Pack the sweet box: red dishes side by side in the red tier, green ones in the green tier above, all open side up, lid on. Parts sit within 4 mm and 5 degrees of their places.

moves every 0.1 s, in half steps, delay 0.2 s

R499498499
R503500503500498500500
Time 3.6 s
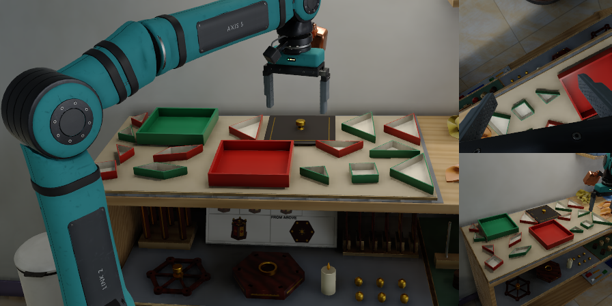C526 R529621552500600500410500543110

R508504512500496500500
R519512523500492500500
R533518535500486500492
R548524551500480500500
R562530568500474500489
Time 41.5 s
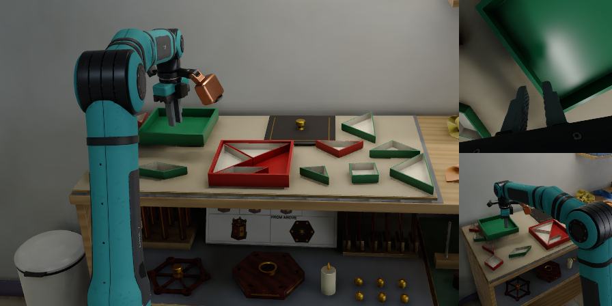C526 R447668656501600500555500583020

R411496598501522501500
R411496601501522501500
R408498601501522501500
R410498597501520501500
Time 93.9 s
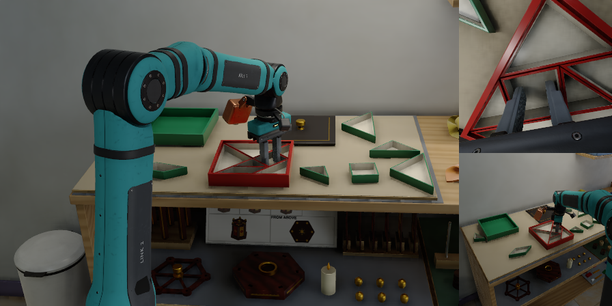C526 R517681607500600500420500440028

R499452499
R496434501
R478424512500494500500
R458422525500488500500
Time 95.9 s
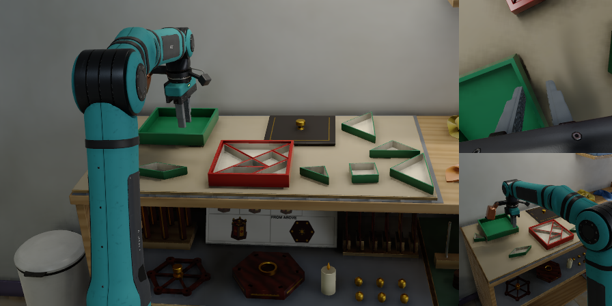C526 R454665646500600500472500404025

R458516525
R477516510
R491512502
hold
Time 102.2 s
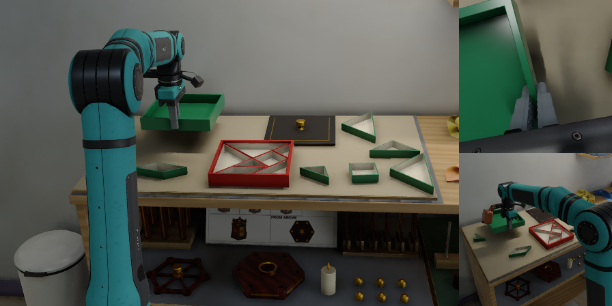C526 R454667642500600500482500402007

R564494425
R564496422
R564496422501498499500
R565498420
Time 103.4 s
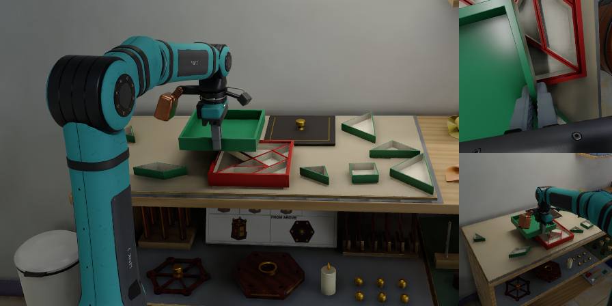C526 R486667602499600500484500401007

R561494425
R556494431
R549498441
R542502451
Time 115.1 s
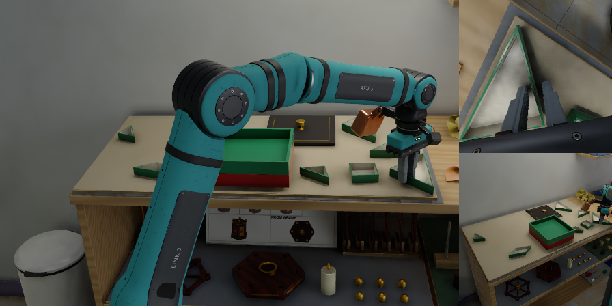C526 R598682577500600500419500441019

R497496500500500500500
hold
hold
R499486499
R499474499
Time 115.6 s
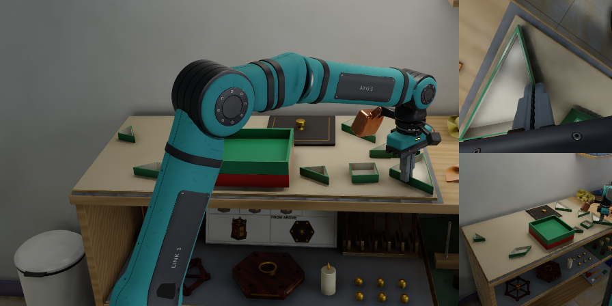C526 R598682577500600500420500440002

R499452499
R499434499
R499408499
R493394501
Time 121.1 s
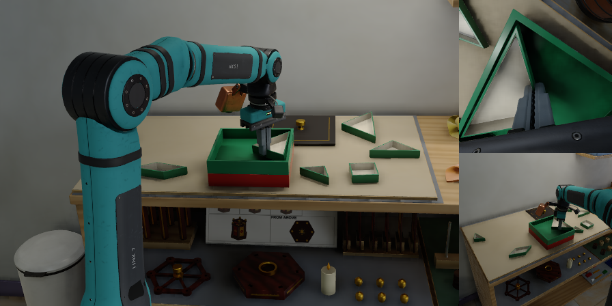C526 R512669599500600500419500441002

R500500500510500507500
R500502500512500508500
R500502500514500509500
R500502500514500509500
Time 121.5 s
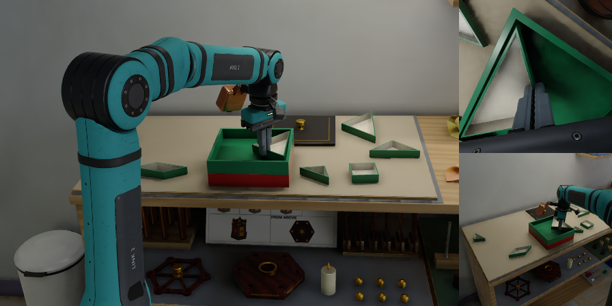C526 R513670599496600505419500441002

R500502500514500509500
R500500500512500508500
R500500500508500506500
hold
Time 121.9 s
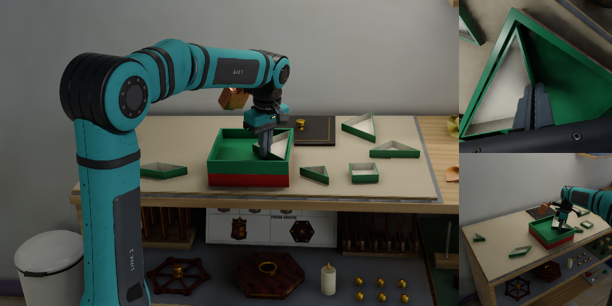C526 R513671600492599512419500441002

hold
hold
R499500499501498499500
R500502497501496499500
R500504497
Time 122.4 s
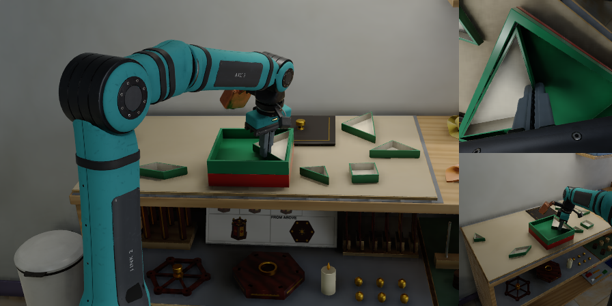C526 R513671600490598514419500441002

R500506497501498501500
R499506499
hold
hold
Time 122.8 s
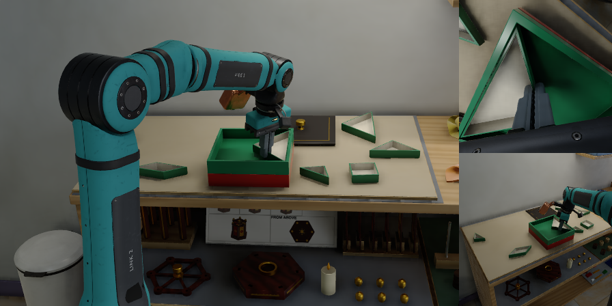C526 R513671600490599514420500440002

hold
R499502499501500501514
R499502499501500501510
hold
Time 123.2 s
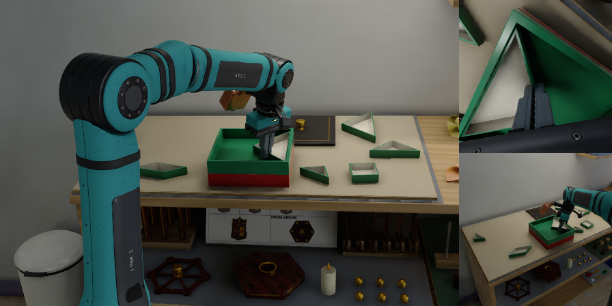C526 R513672600490599513420500440010

hold
R499498499
hold
hold
R499488499
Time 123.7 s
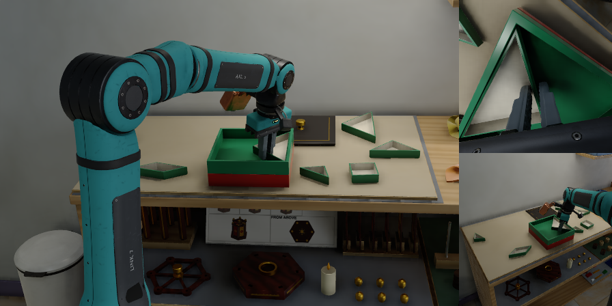C526 R513672600489598514420500440012

R499476499
R499456499
R504442502
R529440522499500499500
R556452543497500497500
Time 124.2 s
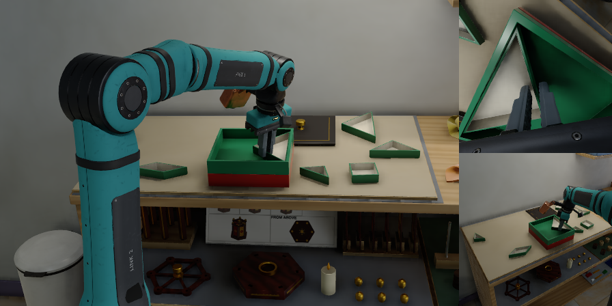C526 R513668599489598514420500440012

R581472564495500494500
R595490573492500494504
R600498576492500494500
R602502578490500493500
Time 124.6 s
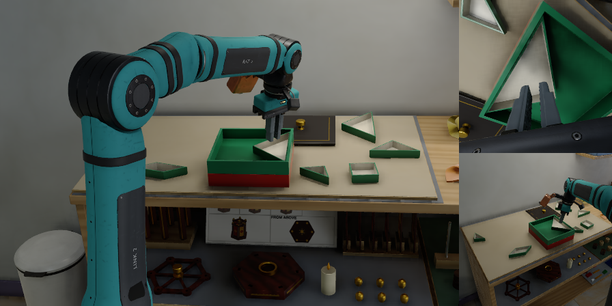C526 R522661607491599512420500440012

R603504579492500491500
R602506580492500491500
R603508579492502491500
R605508578490502493505
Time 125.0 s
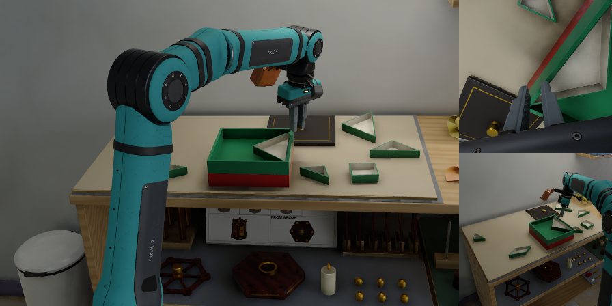C526 R541662621495600506420500440016

R605504578492502494500
R603502579493500493500
R600502579496500496500
R599502577
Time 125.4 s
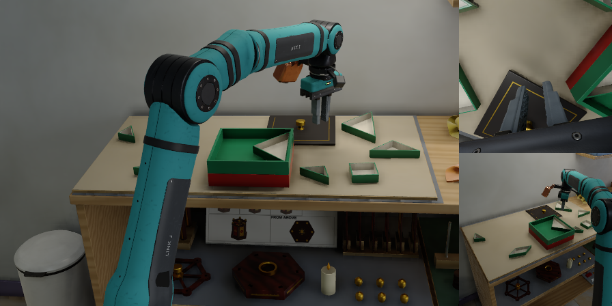C526 R559663634498600501419499441021

R592508576
R581518570500500497503
R559532552
R537542534
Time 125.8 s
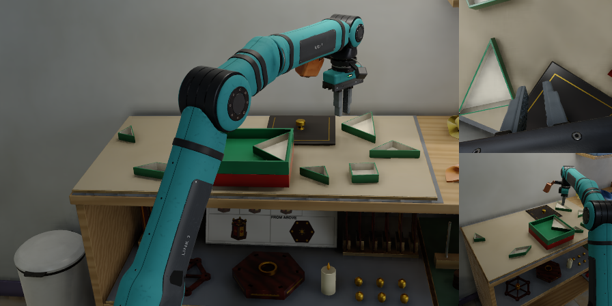C526 R574664647499600500419499441022

R516538515500500500496
R505530506
R500516503
hold
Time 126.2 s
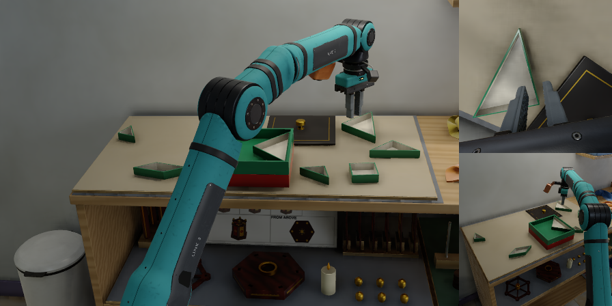C526 R579671651500600500419500441020

R497500500
hold
hold
hold
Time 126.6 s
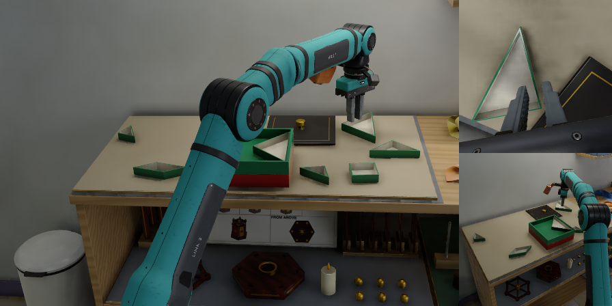C526 R579672651500600500419500441020

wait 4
R496496498
hold
hold
R497502500
R500510500
R500522500
R501532501
R500536500
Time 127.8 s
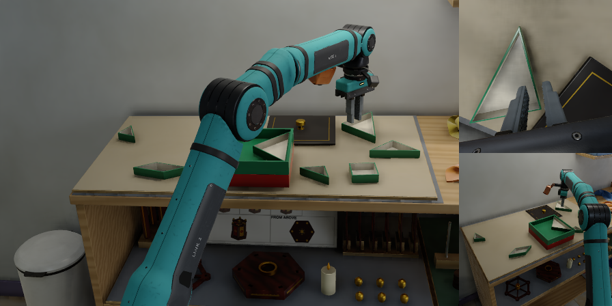C526 R579675652500600500419500441020

R500536500
R499528499
R499520499
hold
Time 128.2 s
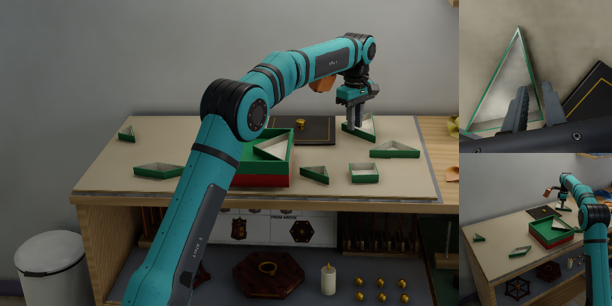C526 R580680652500600500419500441020

hold
hold
hold
R499496499501500499480
hold
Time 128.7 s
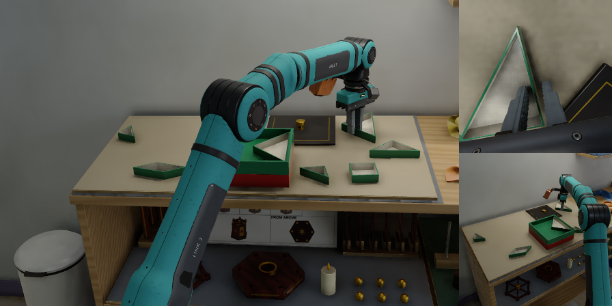C526 R580682652500600500419500441020

hold
hold
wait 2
R497486500
R497474500
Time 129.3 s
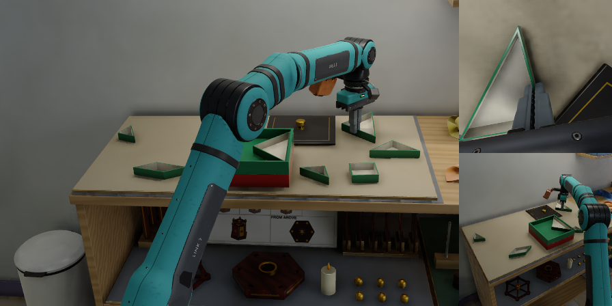C526 R580682652500600500419500441002

R499454499
R497434497
R497408497
R495392494500502500500
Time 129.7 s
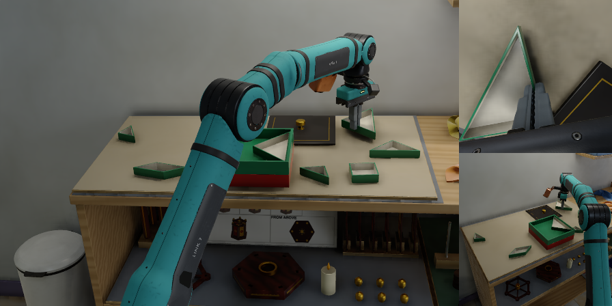C526 R580675652500600500419500441002

R477398484500512500500
R453418470500524500500
R428446458500534500500
R416470450500540500500
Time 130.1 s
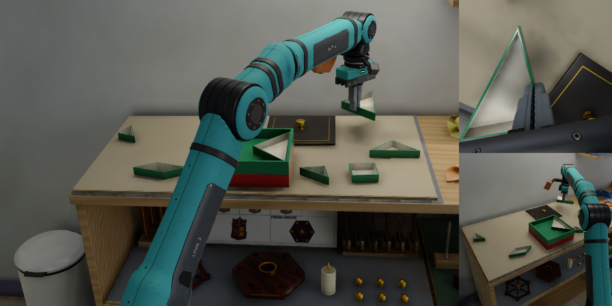C526 R577661650500600500416500445002

R410488447500544500500
R409494448500544500500
R409496448500544500500
R413496450500544500500
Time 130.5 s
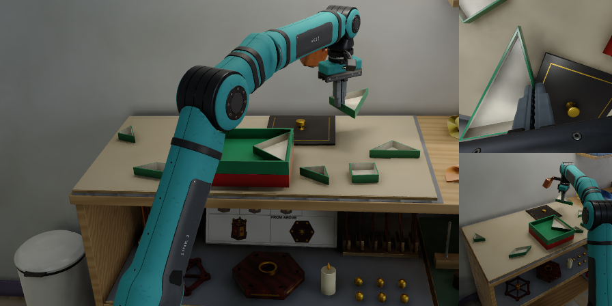C526 R563658642500600500406500467002

R416496447500546500500
R416496444500546500500
R414496446500546500500
R416494447500544500500
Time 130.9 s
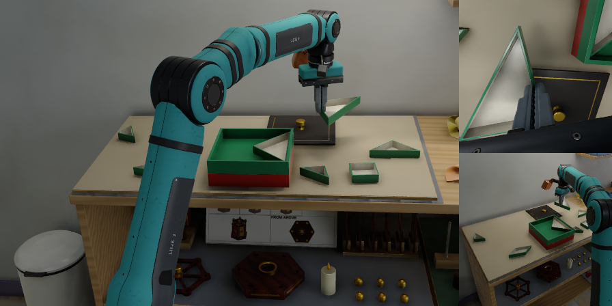C526 R549658633500600500400500492002

R414496449500544500500
R413498447500544500500
R410498447500546500500
R409498446500546500500
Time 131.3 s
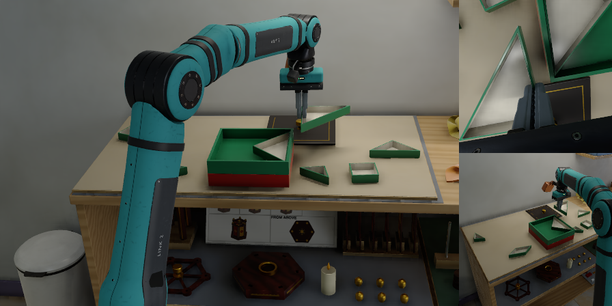C526 R536658625500600500402500518002

R409498446500546500500
R410498447500544500500
R413496447500544500500
R413496447500544500500
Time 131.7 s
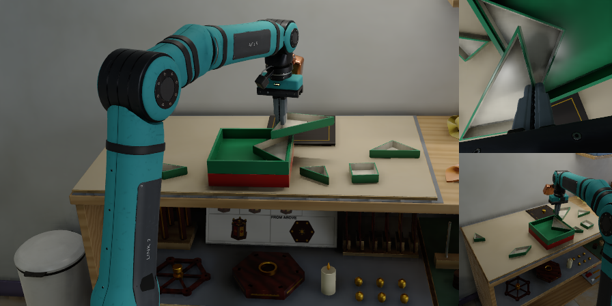C526 R521658616500600500410500543002

R413496447500546500500
R413496444500544500500
R416496447500544500500
R423498449500540500500
